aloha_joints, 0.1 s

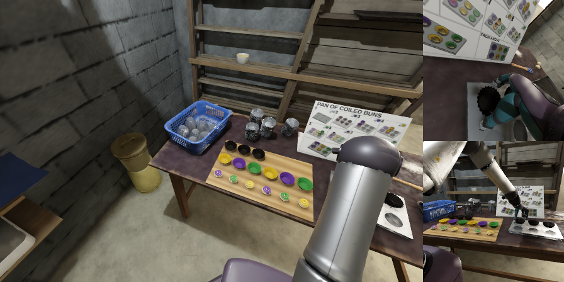R joints 9 56 -20 77 1 15 27, 665 -265 39, 0 0 -100, 72 -69 0, 92, tips 15 -6 125, 24 100 125, 6 101 125, -10 41 65, -22 40 58. Torso joints 705. Camera 19 182 744, 66 26 -71, 36 -93 0
[0.152, 0.971, -0.354, 1.348, 0.017, 0.263, 0.480, 0.96, 0.015, -0.006, 0.125, 0.024, 0.100, 0.125, 0.006, 0.101, 0.125, -0.010, 0.041, 0.065, -0.022, 0.040, 0.058, 0.705]

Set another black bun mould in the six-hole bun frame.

[0.128, 0.901, -0.358, 1.363, -0.006, 0.319, 0.490, 0.95, 0.015, -0.006, 0.125, 0.024, 0.100, 0.125, 0.006, 0.100, 0.125, -0.010, 0.041, 0.065, -0.021, 0.040, 0.058, 0.706]
